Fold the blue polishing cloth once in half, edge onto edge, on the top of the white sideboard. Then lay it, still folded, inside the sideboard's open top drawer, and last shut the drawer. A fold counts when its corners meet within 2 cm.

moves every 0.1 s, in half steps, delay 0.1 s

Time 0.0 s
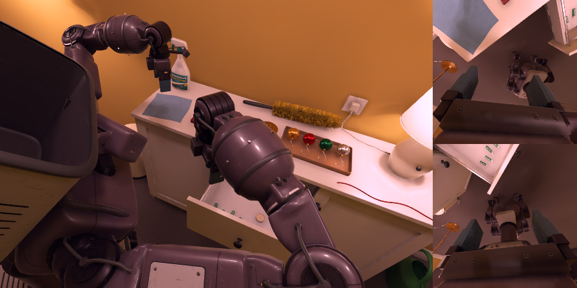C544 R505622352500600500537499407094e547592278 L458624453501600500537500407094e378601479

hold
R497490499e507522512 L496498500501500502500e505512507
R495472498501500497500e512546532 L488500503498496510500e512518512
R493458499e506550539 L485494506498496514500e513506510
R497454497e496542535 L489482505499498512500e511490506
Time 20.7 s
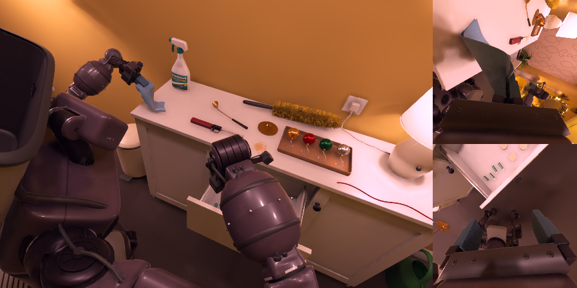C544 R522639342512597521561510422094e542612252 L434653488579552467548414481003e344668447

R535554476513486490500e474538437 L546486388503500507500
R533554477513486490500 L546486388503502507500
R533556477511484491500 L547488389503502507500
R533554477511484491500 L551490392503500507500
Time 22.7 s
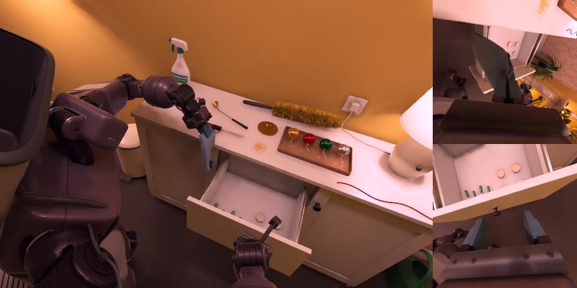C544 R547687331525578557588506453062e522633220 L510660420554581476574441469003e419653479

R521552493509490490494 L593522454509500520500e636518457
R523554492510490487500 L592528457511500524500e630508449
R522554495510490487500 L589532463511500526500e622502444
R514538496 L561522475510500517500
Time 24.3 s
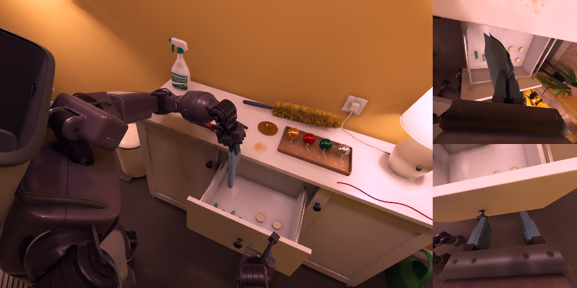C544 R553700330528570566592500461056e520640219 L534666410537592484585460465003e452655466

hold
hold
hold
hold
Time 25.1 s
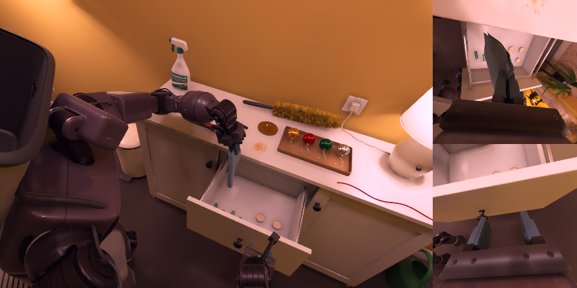C544 R553700330528570566592500461056e520640219 L534666410537592484585460465003e452655466

hold
hold
hold
hold
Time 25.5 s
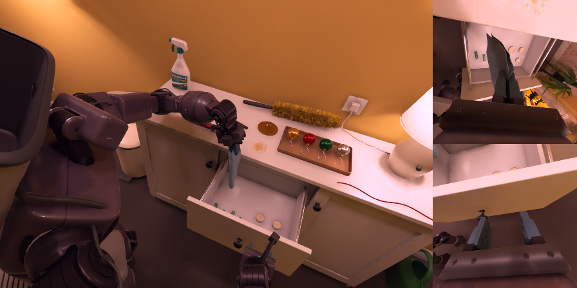C544 R553700330528570566592500461056e520640219 L534666410537592484585460465003e452655466

hold
hold
hold
hold
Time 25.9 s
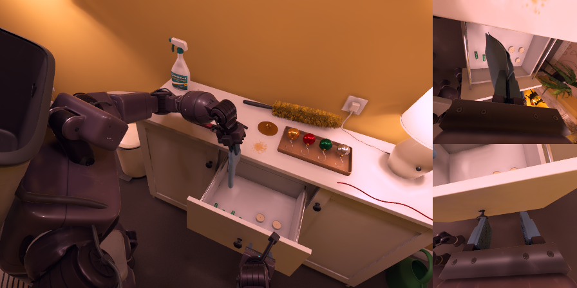C544 R553700330528570566592500461056e520640219 L534666410537592484585460465003e452655466

hold
hold
hold
hold
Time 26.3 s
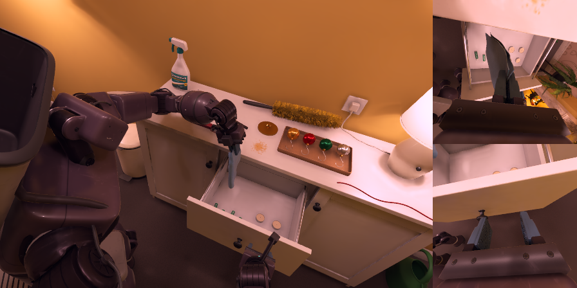C544 R553700330528570566592500461056e520640219 L534666410537592484585460465003e452655466

hold
hold
hold
Le498470514
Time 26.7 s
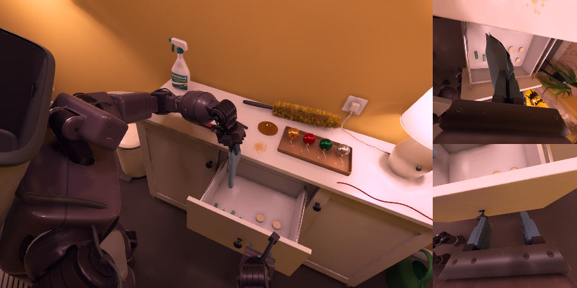C544 R553700330528570566592500461056e520640219 L534666410537592484585460465003e452655466

Le498444525
L501498502e499436527
Le500438524
Le500438520
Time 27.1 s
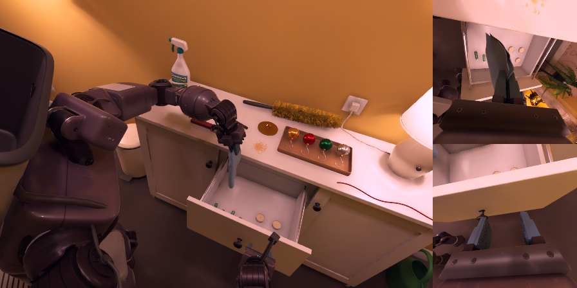C544 R553701330527570566592500461056e520640219 L534667410536592485585460465003e452643472

L500498500500502500500e501438517
Le501438513
L500500500e500442511
Le501444508
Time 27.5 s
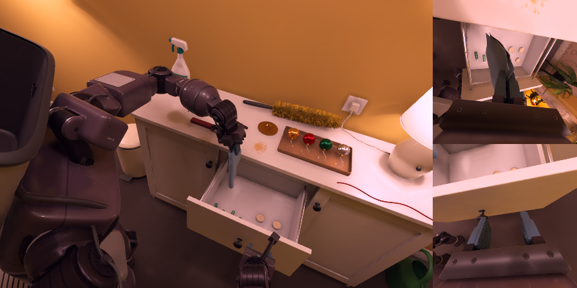C544 R553700330528570566592500461056e520640219 L534667410536592484585460465003e452630474

Le500460504
hold
hold
hold
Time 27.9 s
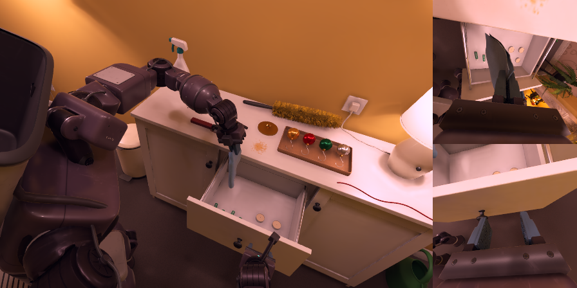C544 R553700330528570566592500461056e520640219 L534667410536592484585460465003e452625475

hold
hold
hold
hold
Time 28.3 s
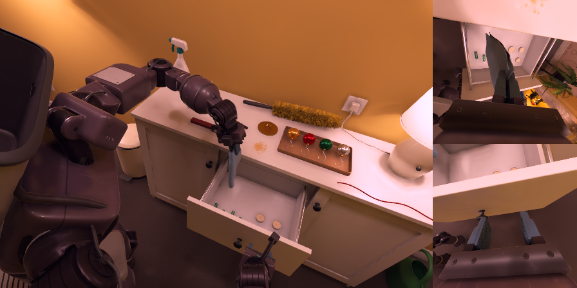C544 R553700330528570566592500461056e520640219 L534666410536592484585460465003e452625475

L498542501506492499500
L496584500513484501500
L493604499515482500500
L497598499515482500500
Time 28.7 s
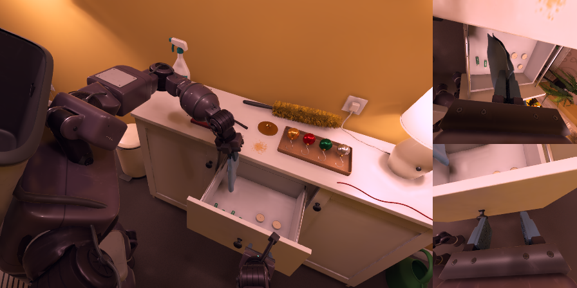C544 R553701330527570566592500461056e520640219 L533684410537593496588463471003e454632473

L505588496513484499500
L518582492509486496500
L535574485506490493500e532544468
L550564480503492492500
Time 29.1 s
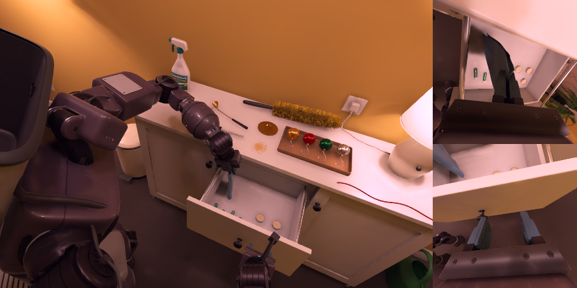C544 R553700330528570565592500461056e520640219 L537699408540592505590462476003e459642467

L558558479502494490500
L558558477502494490500
L558558477500494491500
L560558478500496489500
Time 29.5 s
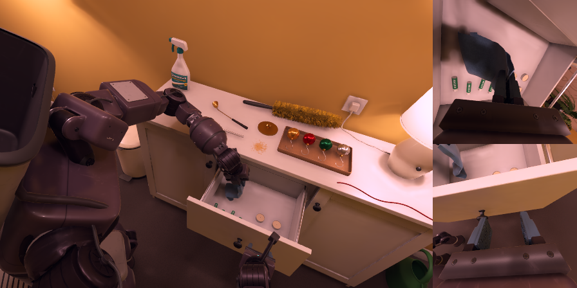C544 R553700330528570566592500461056e520640219 L550712403545589508588457480003e467652457

L558556479500496489500
L556554479500496489500
L556550479500498489500
L555548482498500490500
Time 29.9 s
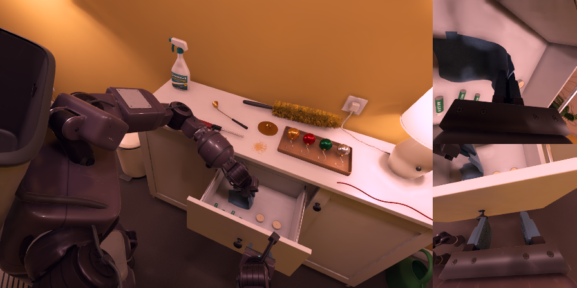C544 R553700330528570566592500461056e520640219 L563724399552585509585450482003e473660446

L554546485497500488500
L553544485497502488500
L550540484498502490500
L550532484
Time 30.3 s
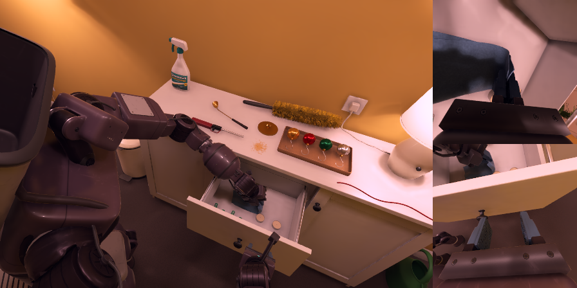C544 R553700330528570566592500461056e520640219 L575734396558581507581444482003e478665434

L547524483498500496500
L540516487498500496519
L523510492
hold
